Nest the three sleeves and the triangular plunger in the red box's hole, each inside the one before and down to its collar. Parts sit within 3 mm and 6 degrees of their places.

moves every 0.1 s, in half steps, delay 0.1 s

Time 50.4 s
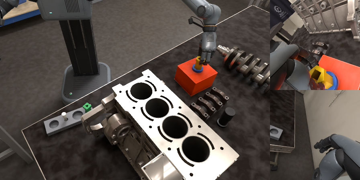C550 R355654406500600499509499400096t517487622i529606623m506607625r482607621e300658484 L591669444501600497499503600038t517481623i526426625m506426625r486457556e533605530

L499536498
L500536500
L500530500
L500522500
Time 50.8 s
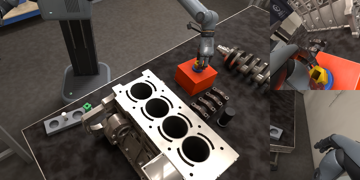C550 R355654406500600499509499400096t517487622i529606623m506607625r482607621e300658484 L591677444500600497499503600038t517481623i526426624m506426625r486457556e533606529

L500516500
L500510500
hold
hold
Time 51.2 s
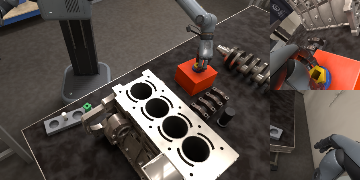C550 R355654406500600499509499400096t517487622i529606623m506607625r482607621e300658484 L591680443501600497499503600038t517481623i526426624m506426624r486457556e533608527

L500502500t501486497i500506499m500507498
Lt500501500i500501500m500501500
L500504500i500499500m500499500
Lt500501500i500498500m500498500
L500502500t500501500i500497500m500497500
L497498502t500502500i500497500m500496501
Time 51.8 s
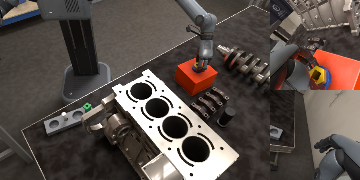C550 R355654406500600499509499400096t517487622i529606623m506607625r482607621e300658484 L591680443501600497499503600042t517484624i526425625m506426624r486457556e533608527

L485482506t500507500i501493500m500491501r500501504
L468464513500496500500t500506500i501495500m500491500r500501505
L441462521500490500500t500503500m500495500r500501505
L413472525500486500500i500499500m500499500r500501505
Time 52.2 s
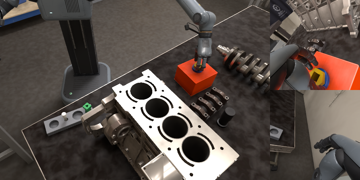C550 R356654406500600499509499400096t517487622i529606623m506607625r482607621e300658484 L588677445501600497498503600054t517489624i527419625m506418625r487458560e533604532

L398482522500484500500m500501500r500501505
L393488514500482500500r500501504e469450559
L389494502501482502500e470454540
L389496490499484503500
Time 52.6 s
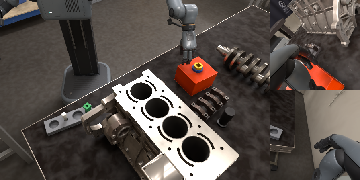C550 R355654406500600499509499400096t517487622i529606623m506607625r482607621e300658484 L567672450502600498485502599055t517489624i527418625m506417625r487459566e526591547

L393500480499484503500
L393498468499482503500
L395500460501482502500
L399502453498482501500
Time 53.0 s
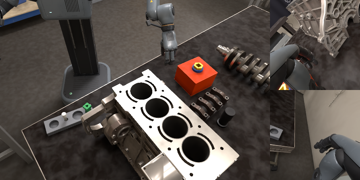C550 R355654406500600499509499400096t517487622i529606623m506607625r482607621e300657484 L543671446501600499473502596055t517489624i527418625m506417625r487459566e521584548

L404502446498482501500
L408500441498482501500
L410500438498482501500
L412504437500482500500
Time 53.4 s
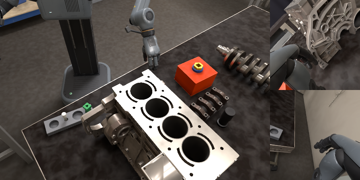C550 R355654406500600499509499400096t517487622i529606623m506607625r482607621e300657484 L521672435501600499460501592055t517489624i527418625m506417625r487459566e527592541

L411504435500484500500
L413506434500484500500
L413506434500482500500
L409508436500482500500e475584381
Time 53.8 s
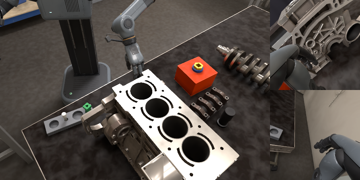C550 R355654406500600499509499400096t517487622i529606623m506607625r482607621e300657484 L502673420500600499448501586055t517489624i527418625m506417625r487459566e534615521

L408510437500484500500
L409512439500484500500
L408514441500482500500
L407518444499484498500
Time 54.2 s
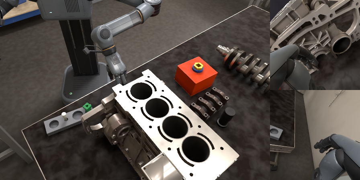C550 R355654406500600499509499400096t517487622i529606623m506607625r482607621e300658484 L482675406500600500437500578055t517489624i527418625m506417625r487459566e526631496

L406522447499484498500
L407526451500484500500e413522422
L416534460500484500500e419520440
L427540467498486501500e426520454
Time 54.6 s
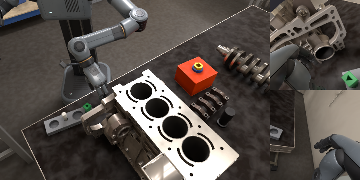C550 R355654406500600499509499400096t517487622i529606623m506607625r482607621e300657484 L462680394500600501427500568055t517489624i527418625m506417625r487459566e508639476

L450544480498490501500
L474540490
L490526499
L498508501
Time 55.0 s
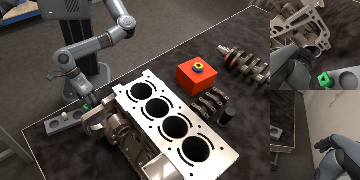C550 R355654406500600499509499400096t517487622i529606623m506607625r482607621e300658484 L450689389500600500422500562055t517489624i527418625m506417625r487459566e495643469

hold
L500500500500500500500
hold
Lt500497500i500503500m500503500
L503512501t500495500i500505500m500505500
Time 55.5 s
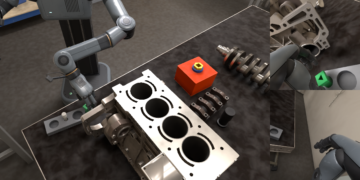C550 R355654406500600499509499400096t517487622i529606623m506607625r482607621e300658484 L450690389500600500422500562055t517489624i527418625m506417625r487459566e495644469

L504524500500498500500t500495500m500505500
L503530501t500496500i500504500m500505500
L501526502t500495500i500503500
L501518502t500499500i500501500
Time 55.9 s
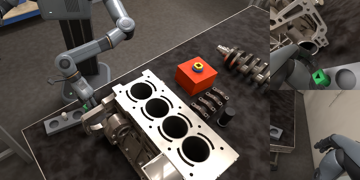C550 R355654406500600499509499400096t517487622i529606623m506607625r482607621e300658484 L450695389500600500421500562044t517484624i526423625m506423625r487459566e494645469

L500510500t500495499i500503499m500503499
Lt500501500i500500501m500500499
Lt500501500i500499500m500499500
Li500499500
hold
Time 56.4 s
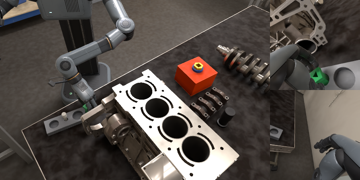C550 R355654406500600499509499400096t517487622i529606623m506607625r482607621e300658484 L450697389500600500421500562041t517482623i526424625m506424624r487459566e494647470

Lt500497500i500503500m500502500
Lt500492500i499508500m500508500
Lt500488500i499511500m500512500
Lt500489500i499512500m500512500
Lt500496500i499509500m500512500
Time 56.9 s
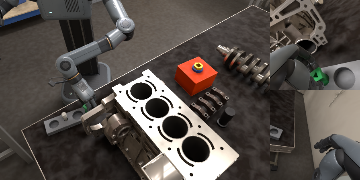C550 R355654406500600499509499400096t517487622i529606623m506607625r482607621e300658484 L450697389500600500421500562027t517475624i525432625m506432625r487459566e494647470

Lt501492498i500503499m500502498r500500499
Lt502480494i500506497m500505496r500500497
Lt503471490i499508496m500507495
L500498500t503474491i499511496m500510495r500500497
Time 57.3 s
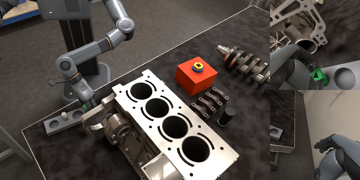C550 R355654406500600499509499400096t517487622i529606623m506607625r482607621e300658484 L450697389500600500421500562025t517474623i525433625m506433624r487459564e494647470

L500480500t503475492i499515496m500514495r500500497
L502456499
L505434502500502500500r500500497e514468497
L514420504500504500500
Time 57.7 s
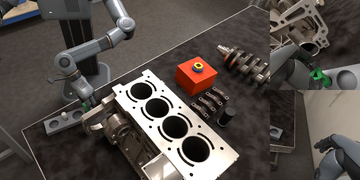C550 R355654406500600499509499400096t517487622i529606623m506607625r482607621e300658484 L451691389500600500421500562024t516473623i525433625m506433625r487459561e495645469

L532412512500504500500r500499497
L551416522500506500500
L568428531500506500500
L579442539502506499500r500499498e566468545
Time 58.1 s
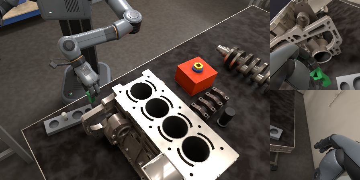C550 R355654406500600499509499400096t517487622i529606623m506607625r482607621e300658484 L459672392500600499424500565024t516473623i525433625m506433625r487458558e503638472

L584452545502506499500e571468559
L585462549502506499500e570470569
L587470554503506501500
L587476557501506502500
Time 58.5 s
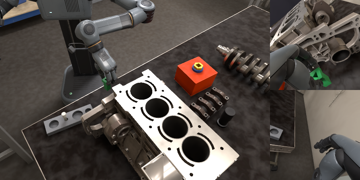C550 R355654406500600499509499400096t517487622i529606623m506607625r482607621e300658484 L477662403500600499427501569024t516473623i525433625m506433625r486458556e518631485

L588480559500506500500
L586482560502506499500
L587486562502506499500
L586488564500506500500
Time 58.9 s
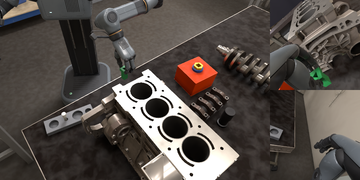C550 R355654406500600499509499400096t517487622i529606623m506607625r482607621e300658484 L496658416501600500431501572024t516473623i525433625m506433625r486458556e531623506

L586490564501506502500
L584492565501506502500
L588492563500506500500e457376604
L589494561502506499500e446396585
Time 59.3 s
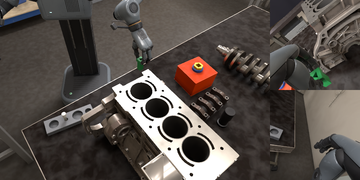C550 R355654406500600499509499400096t517487622i529606623m506607625r482607621e300658484 L515657431500600500435500576024t516473623i525433625m506433625r486458556e532601532

L591494557500506500500e448424570
L595500555500506500500e451444557
L596498550500506500500
L597500542502506499500
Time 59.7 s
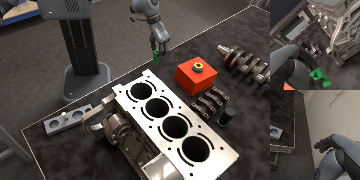C550 R355654406500600499509499400096t517487622i529606623m506607625r482607621e300658484 L535656443500600500438500579024t516473623i525433625m506433625r486458556e520583548

L601500533502506499500
L603502525500506500500
L605504515500506500500
L606506505502506499500
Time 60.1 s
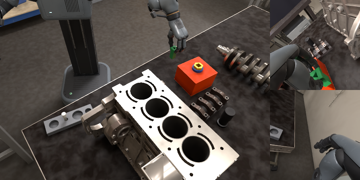C550 R355654406500600499509499400096t517487622i529606623m506607625r482607621e300658484 L558656449500600500442500582024t516473623i525433625m506433625r486458556e518581552

L604506493501506497500
L600508486501506497500
L590510480502506499500
L576512476
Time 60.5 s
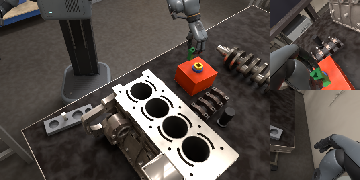C550 R355654406500600499509499400096t517487622i529606623m506607625r482607621e300658484 L581658448500600500446500584024t516473623i525433625m506433625r486458556e525589546

L553514480499502498500
L530516488
L513510495
hold
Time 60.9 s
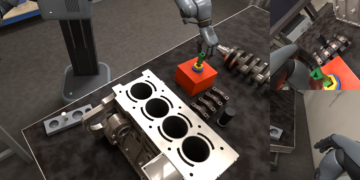C550 R355654406500600499509499400096t517487622i529606623m506607625r482607621e300658484 L591661444500600500448500585024t516473623i525433625m506433625r486458556e530597538

hold
hold
hold
L497504502498500501500
L495508503496500500500
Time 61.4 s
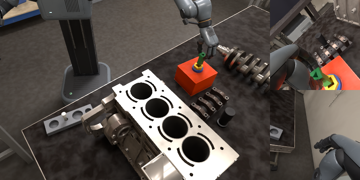C550 R355654406500600499509499400096t517487622i529606623m506607625r482607621e300658484 L591661444500600500448501585024t516473623i525433625m506433625r486458556e530597538

L497508502496500500500
L501506502
L500508500
L500510500
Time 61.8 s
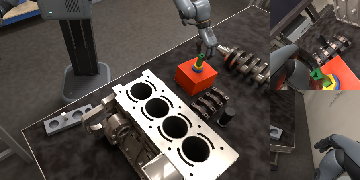C550 R355654406500600499509499400096t517487622i529606623m506607625r482607621e300658484 L591663444500600497448502585024t516473623i525433625m506433625r486458556e530597538

L500508500
L500506500
L498504501
hold
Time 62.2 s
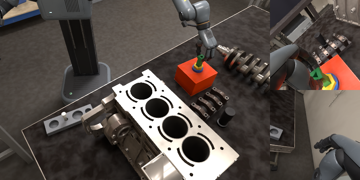C550 R355654406500600499509499400096t517487622i529606623m506607625r482607621e300658484 L591665444500600497448502585024t516473623i525433625m506433625r486458556e530597538

hold
hold
L500514500
L502530499
L502538499
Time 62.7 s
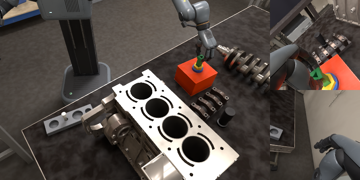C550 R355654406500600499509499400096t517487622i529606623m506607625r482607621e300658484 L591666444500600497448502585024t516473623i525433625m506433625r486458556e530598538

L500536500
L500530500
L500524500
L500516500
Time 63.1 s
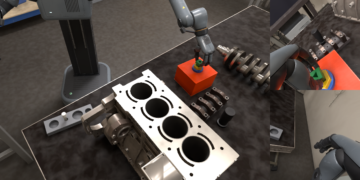C550 R355654406500600499509499400096t517487622i529606623m506607625r482607621e300658484 L591674444500600498448502585024t516473623i525433625m506433625r486458556e531600536

L500508500
L500502500
hold
hold
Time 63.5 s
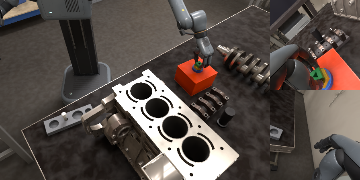C550 R355654406500600499509499400096t517487622i529606623m506607625r482607621e300658484 L591676444500600497448502585024t516473623i525433625m506433625r486458556e531601536

L500502500t503481495i499511497m500510497
Lt501493499i500504499m500503499
Lt500501500i500499500m500499500
Lt500501500
Lt500501500i500498500m500498500
L498498501t500502500i500498500m500498500
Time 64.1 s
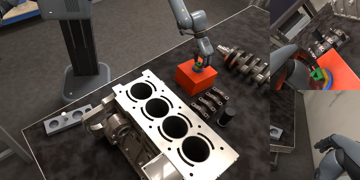C550 R355654406500600499509499400096t517487622i529606623m506607625r482607621e300658484 L591677444500600497448502585028t516476624i525431625m506431625r486458556e531601536

L489480504t500505500i501494500m500494500r500501502
L473460508500504500500t500507500i501493500m500493500r500501505
L443460513500510500500i500495500m500495500r500500506
L417470519500514500500t500503500r500501506
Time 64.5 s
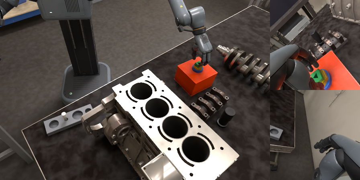C550 R355654406500600499509499400096t517487622i529606623m506607625r482607621e300658484 L586671445500600498450502586040t516481624i526425625m506425625r487459559e530597538

L404482517501514502500r500501505
L398490511501516502500r500501504
L395498504501516502500
L397500496501516502500e482480521
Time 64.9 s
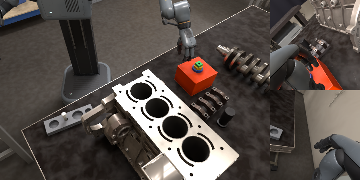C550 R355654406500600499509499400096t517487622i529606623m506607625r482607621e300658484 L565668448500600498460502592042t516483624i526424625m506424625r487460566e523587546

L395500485501516502500r500500501
L396498478499516503500
L399500471499516503500
L401500466500516500500
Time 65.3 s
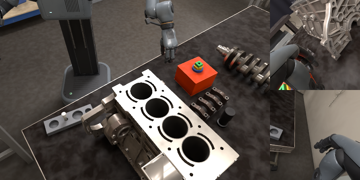C550 R355654406500600499509499400096t517487622i529606623m506607625r482607621e300657484 L542668445500600498471502596042t516483624i526424625m506424625r487460567e520583549

L404502459500516500500
L406502454501516502500
L408500450501516502500
L409500448498518501500
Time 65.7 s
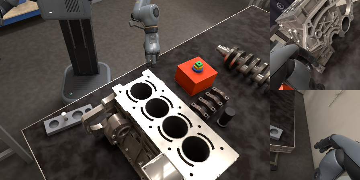C550 R355654406500600499509499400096t517487622i529606623m506607625r482607621e300658484 L520668435500600499483501599042t516483624i526424625m506424625r487460567e524587545

L412500444498516501500
L411500442500516500500
L414500440500516500500
L414502440500516500500
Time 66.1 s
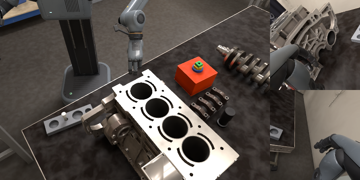C550 R355654406500600499509499400096t517487622i529606623m506607625r482607621e300658484 L501668423500600499496501600042t516483624i526424625m506424625r487460567e532601533

L414502440500516500500
L413502438500516500500e494570412
L414504440500516500500
L412506441498516501500
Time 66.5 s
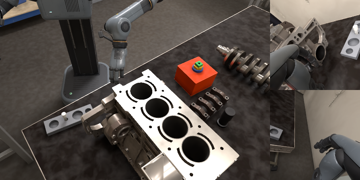C550 R355654406500600499509499400096t517487622i529606623m506607625r482607621e300657484 L482668410500600500508500600042t516483624i526424625m506424625r487460567e533619514

L412508441498516501500
L413508443499516498500
L413508443499516498500
L412512444498516501500
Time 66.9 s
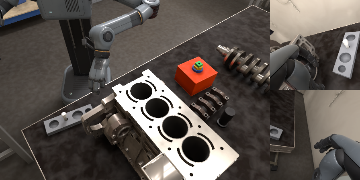C550 R355654406500600499509499400096t517487622i529606623m506607625r482607621e300657484 L463670397500600500521500598042t516483624i526424625m506424625r487460567e525630494

L411516447498516501500e442520432
L412520453500516500500e441510439
L411526456500516500500
L414532456498516501500
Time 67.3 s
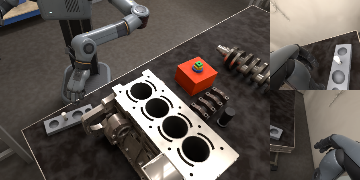C550 R355654406500600499509499400096t517487622i529606623m506607625r482607621e300658484 L443674385500600501533499594042t516483624i526424625m506424625r487460567e511634478

L425540464498514501500
L439548472498512501500
L461548483498508501500
L482544492498504501500
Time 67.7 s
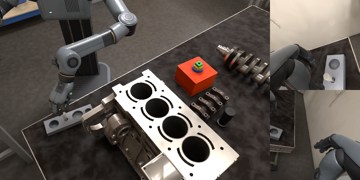C550 R355654406500600499509499400096t517487622i529606623m506607625r482607621e300658484 L427683377500600501543499590042t516483624i526424625m506424625r487460567e497639468

L496526497498502501500
hold
hold
hold
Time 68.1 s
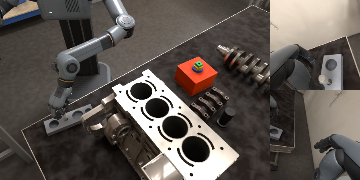C550 R355654406500600499509499400096t517487622i529606623m506607625r482607621e300658484 L426688377500600501544499590042t516483624i526424625m506424625r487460567e494641468

L503516501498500501500t501497500i500504500m500504500
L503530501t501495500i499505500m500506500
L500536500
L500534500t500493499i500504499m500503499r500500499
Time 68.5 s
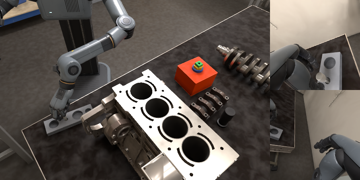C550 R355654406500600499509499400096t517487622i529606623m506607625r482607621e300658484 L426692377500600500544500590035t517480624i526428625m506428625r487460567e494643468

L500524500t500499500i500501500r500501500
L500512500t500499500
L501504502m500499500
L501502502
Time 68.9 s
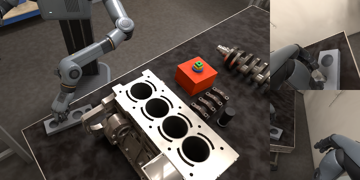C550 R355654406500600499509499400096t517487622i529606623m506607625r482607621e300658484 L426697377500600500544500590031t517477623i526429625m506430624r487460567e493646469

Lr500499500
hold
Lt500498500i500504499m500502500
Lt500495500i499506499m500504500
Li499505500
Lt500496500i500504500m500504500
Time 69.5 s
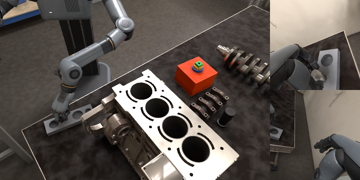C550 R355654406500600499509499400096t517487622i529606623m506607625r482607621e300658484 L426697377500600500544500590025t517474623i525434624m506432624r487459567e493646469

Lt500497500i500504500m500504500
Lt500497500i500505500m500504500
Lt500496500m500504500
Lt500496500i500504500m500504500
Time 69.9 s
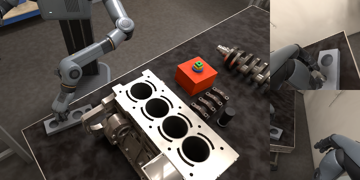C550 R355654406500600499509499400096t517487622i529606623m506607625r482607621e300658484 L426697377500600500544500590017t517470624i525438625m506436624r487459567e493646469

Lt500501500i500499500m500504500
Lm500504501
Lm500504501
Lt500494499i500503499m500501499
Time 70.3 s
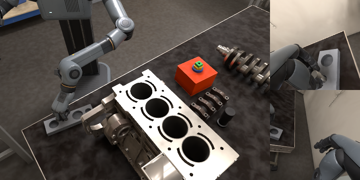C550 R355654406500600499509499400096t517487622i529606623m506607625r482607621e300658484 L426697377500600500544500590016t517471624i525438625m506441625r487459567e493646469

Lt501485496i499508498m500503497r500500497
Lm500503497
Lt502486496i499508498m500506497r500500497
Lt502484495i499509497m500507497r500500497
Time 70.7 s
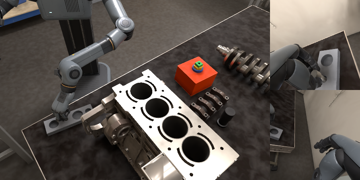C550 R355654406500600499509499400096t517487622i529606623m506607625r482607621e300658484 L426697377500600500544500590012t516468623i525439625m506441624r487459564e493646469

L500496500t502483495i499510497m500508497r500500497
L500478500r500500497
L502456499r500500497
L505434502499496498500m500508496e513464495
